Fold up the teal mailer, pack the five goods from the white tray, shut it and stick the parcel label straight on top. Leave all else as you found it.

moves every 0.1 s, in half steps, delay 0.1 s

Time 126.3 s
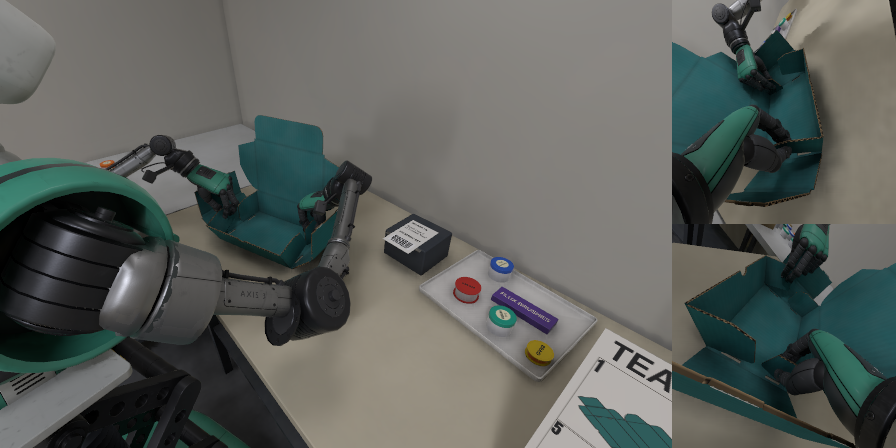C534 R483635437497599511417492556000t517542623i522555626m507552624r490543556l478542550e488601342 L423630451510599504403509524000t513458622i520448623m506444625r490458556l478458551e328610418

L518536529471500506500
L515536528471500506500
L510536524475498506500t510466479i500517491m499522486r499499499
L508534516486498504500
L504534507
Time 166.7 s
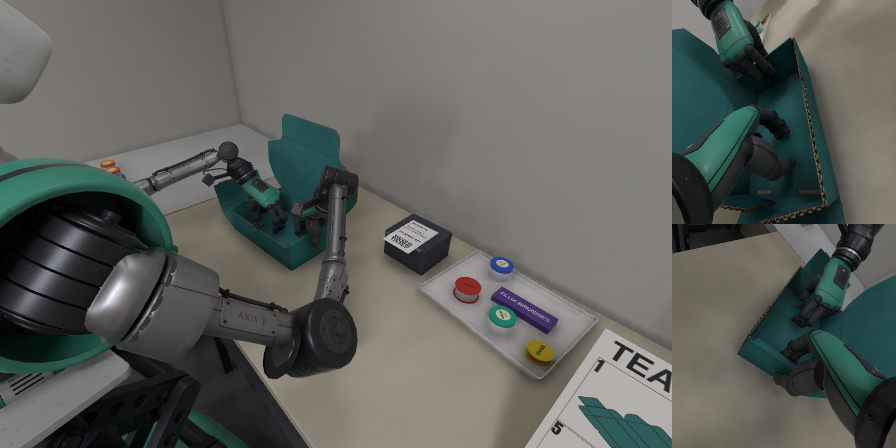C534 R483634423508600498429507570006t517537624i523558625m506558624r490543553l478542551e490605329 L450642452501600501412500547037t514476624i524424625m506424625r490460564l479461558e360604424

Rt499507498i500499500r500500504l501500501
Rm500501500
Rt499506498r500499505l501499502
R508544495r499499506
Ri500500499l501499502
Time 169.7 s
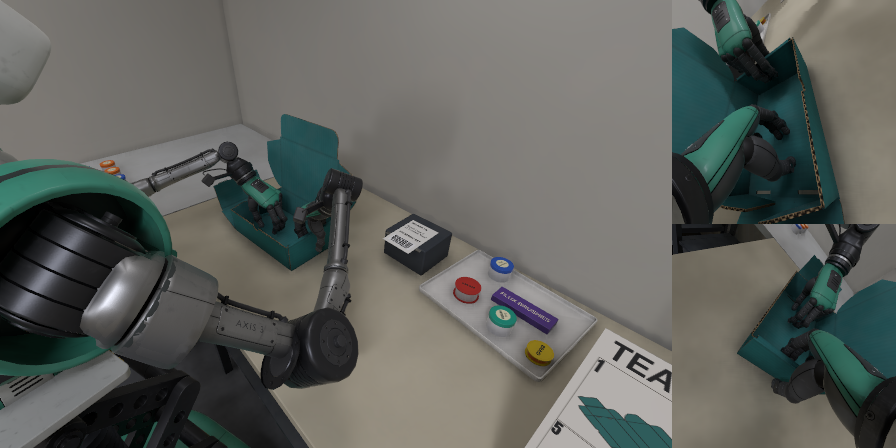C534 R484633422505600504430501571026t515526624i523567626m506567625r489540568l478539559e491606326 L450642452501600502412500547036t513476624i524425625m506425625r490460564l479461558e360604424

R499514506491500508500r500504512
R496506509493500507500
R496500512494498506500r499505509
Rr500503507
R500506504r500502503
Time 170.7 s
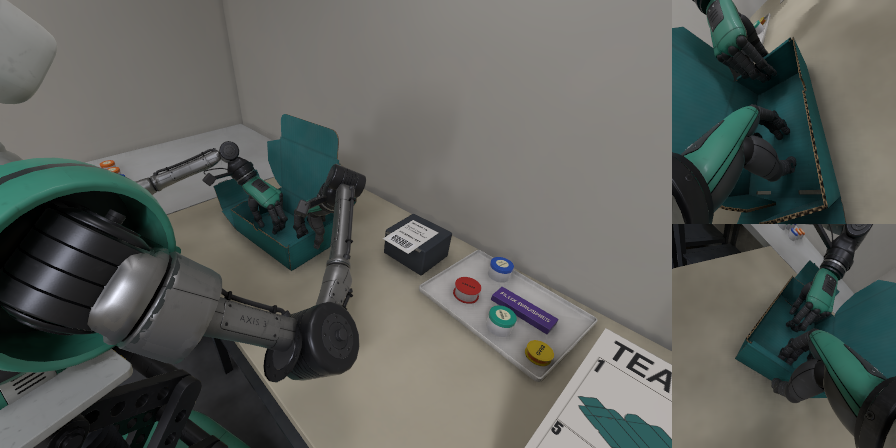C534 R483632423500600501430499571021t515529624i524563626m506565625r490541570l479539559e490606328 L450642452500600501412500547036t514477624i524425625m506425625r490460564l479461558e360604424

R498506501500502500500t500504500i500494500m500495500r500499496 L495508503
Rt500504500i500494500m500496500 L495484503
Rt500504500i500494500m500495500 L495458503
Rt499504500i500494499m500495500 L497446499t500503500i500499501r500500502l500500502
Rt499499500i500498499m500495500 L498464497
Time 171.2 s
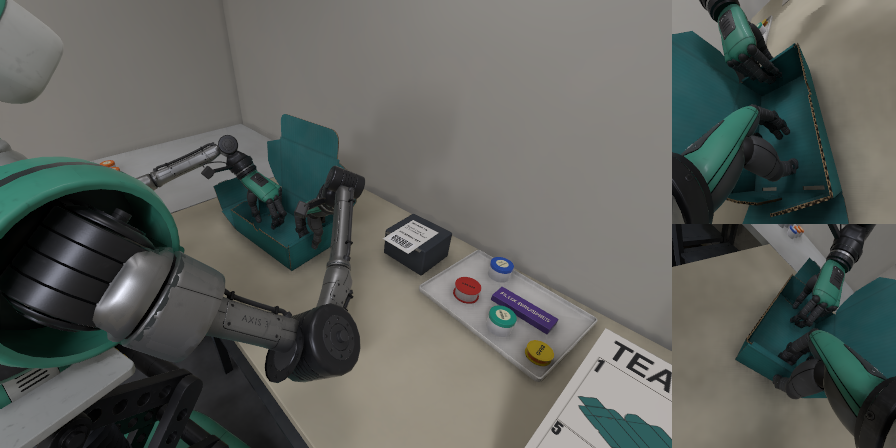C534 R482632423500600501430499572009t515533625i524556626m506558625r490540567l478539559e490606327 L449635453500600500412500547041t515481625i524425625m506425626r490460565l479461558e359602426

Rm500495500 L499486498
R498502501500498500500m500495500 L497486499498498501500
R497502502500496500500t500503500m500500499 L493476497500496500500
R495502503500492500500t502518495i498493498m500495497r500500498l500501499 L487468494500492500500
R493502504500488500500t503530488i497487495m499490494r500500497l501501498 L483468492500488500500
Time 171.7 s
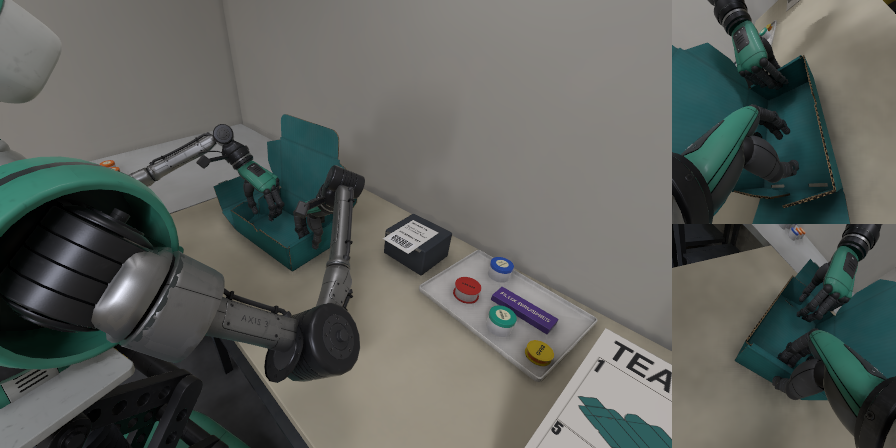C534 R482632423501600501428499570006t515533625i524554625m506554625r490540566l478539559e490606328 L448629452500600500410500544043t515482625i524424626m506425626r490460566l479461560e357602427

R493500507500486500500t504535483i496483492m499485491r500500497l501501497 L478468490500486500500
R490500511498484501500t504533484r500500497 L477470489500486500500
R490500511498484501500i497481491m500485491r500500497l500500498 L475468490498484501500
R491500508500484500500m501485492r500500497l500500498 L477468489498484501500
R490502506500486500500r500500497l500500498 L479468489500486500500
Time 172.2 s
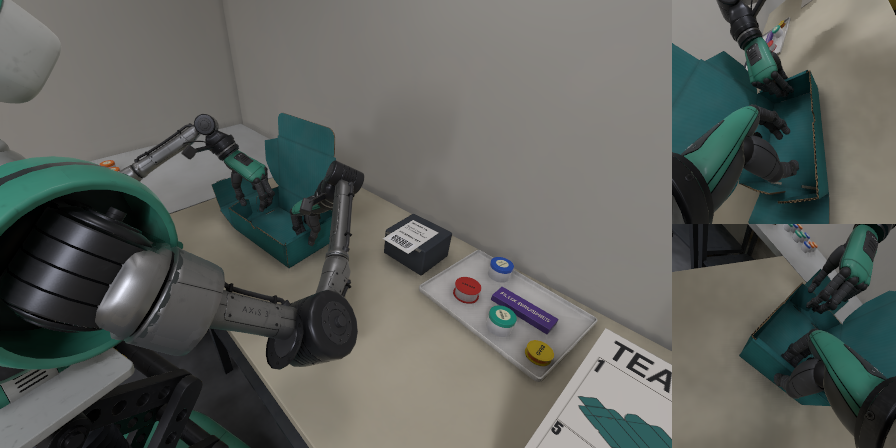C534 R480632425500600501419499559003t516535624i523555625m506553624r490540561l479540555e490604333 L442620449500600500405500531043t515482625i524424626m506425626r490460566l479461560e351603427

R491502508500488500500 L482472490500488500500
R494500506500490500500t501533484i496482492r500501497l500501498 L487484494498490501500
Rt501524490i497488495m497490495r500500498 L492496495
R498500501t500507498i500496499m499497499r500500501l500500501 L496500498500498500500
R500498500t500499500i502500500m500501500
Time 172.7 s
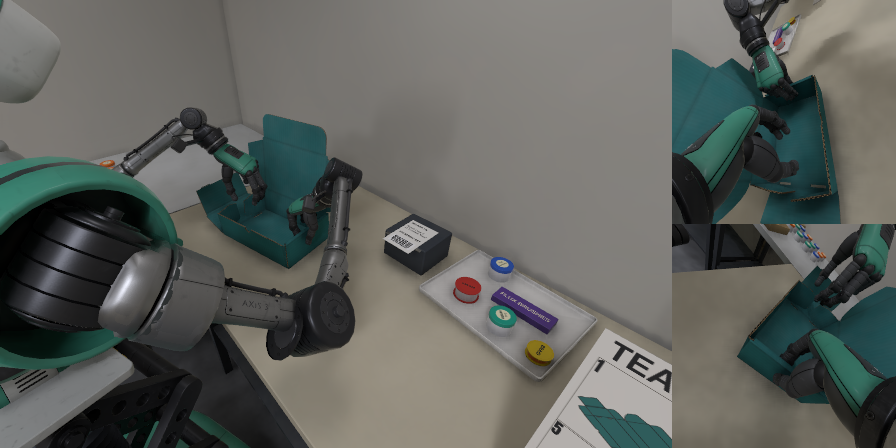C534 R478632427500600501415499553004t517534624i523554626m509553625r490540558l478541553e489604336 L439616448500600500403500524043t515482625i524424626m506425626r490460566l479461560e348603427

R500498500t500499500i501501500m500501500
Rt500499499i500502499m500502499
Rt500499499i500503499m501502499
Rt499495500i500507500m501509500r500500501l500499501
Rt499490500i501512500m500513501r500500502l501499502
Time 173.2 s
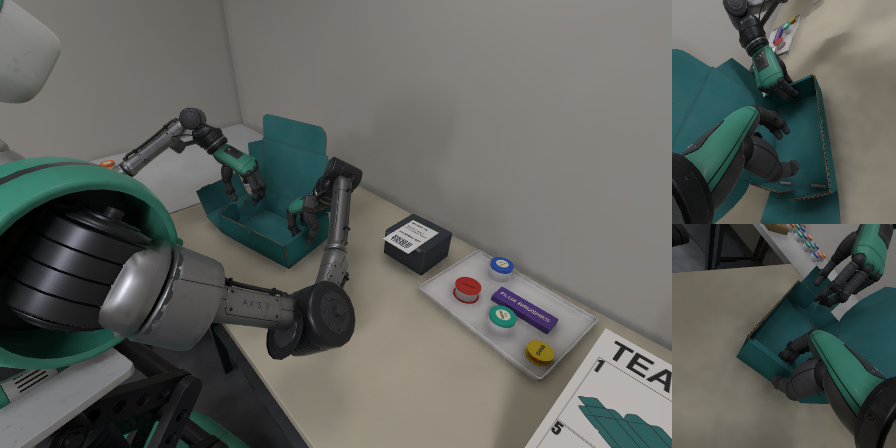C534 R478632427500600501415500553013t517530624i524559625m510558624r490540560l478540555e489604336 L439616448500600500403500524043t515482625i524424626m506425626r490460566l479461560e347603427

Rt499490500i501513500m499514501r500501503l501499504
Rt499494500i500509500m498509500r500501503
Rt499498500m498504500r500500502l500500502
R499490498500502500500m498501500r499500502l500500501 L494496506498500497500t500496500i500504500m500504500
R501454497504512502500t500501500l500500501 L471486530493504485500t500494500i500506500m500506500
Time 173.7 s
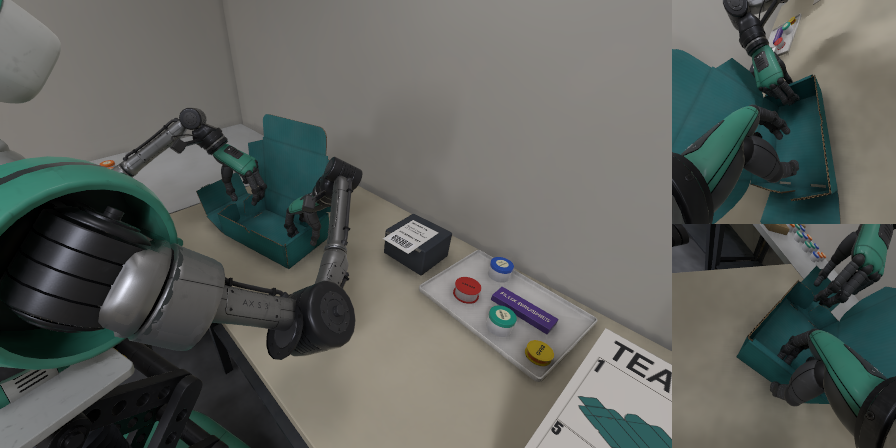C534 R478631427500600501416499554035t515521624i524572625m507571625r490541564l479539558e489603336 L439616448500600500403501524042t515482625i524425626m506425626r490460566l479461560e347603427

R497424502505522504500t500497500i500503500m499504500r500500502 L446476557489506474500i500506500m500506500
R472434522502526503500i500504500r500499501 L428476573487508468500t500498499i500502499m500501499
R449470539498526501500 L423482576487506468500t501489498i499506499m500505498r500500498l500500498
R444518542497524499500 L421488577488506470500t500498500i500501500m500501500r499500500l500501500
R450556533497524499500 L423494576488506470500t500494499i499503500m500503500r500500499l500500499
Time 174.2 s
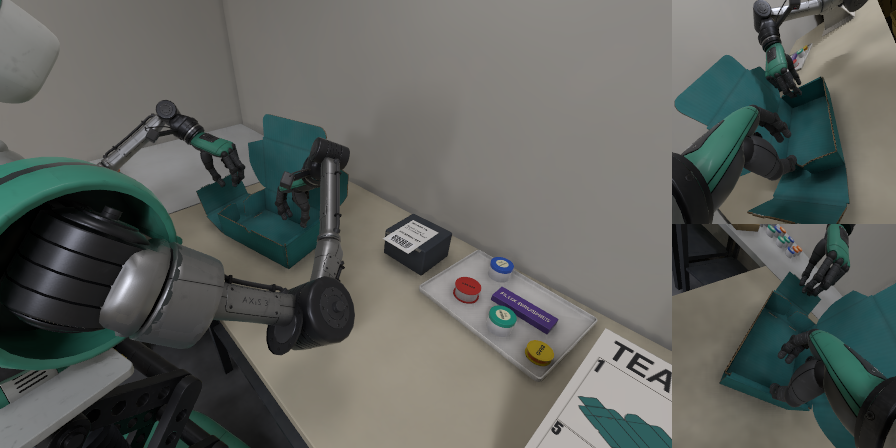C534 R470621433498600502429497570042t515519624i524575625m506575625r490540566l479539559e488603339 L422611465527596489408529528024t516471624i523433625m506433624r490460565l479461559e335604426

R452574521499524498500 L425502572489504467500t499504501i500498500m500499501r500500501l500500501
R454574512500520496500 L428514566489502467500i500499500
R470566505501512497500 L434526557489502467500
R489554502 L442540550489502467500t500501500m500499500
R500540500 L453554538489500467500
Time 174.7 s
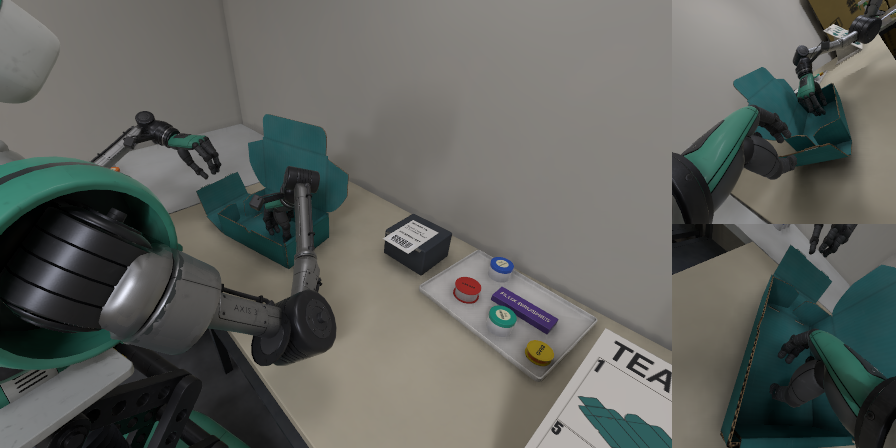C534 R461638436500600501440499580042t515518624i524576625m506575625r490540566l479539559e482610337 L405615481554581479423558526028t515475624i523432625m506432625r490460566l478461560e332604425

R502530499 L466564528489500467500
R502526499 L480574513491500466500
R501534497i499501500 L492574505493498469500
R501536497 L499548503494498483500
Ri499501501m500501501
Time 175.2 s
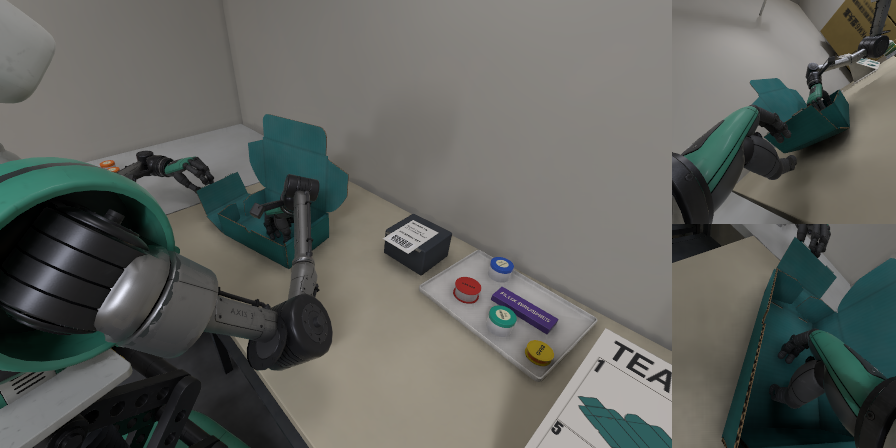C534 R461640437500600502440498580043t515517624i524575625m506575625r490540566l479539559e481611337 L400630484575561475442579519028t515475624i523432625m506431625r490460566l478461560e338605425

Rt500501501
Rt500502501m500501501 L504502502
Rt500507500i500499500m500498500r500500499l500500499
Rt501511499i500497500m500496499r500500497l501500497 L509504499500502500500
Rt501509499i500498500m500497499 L533510484500506500500
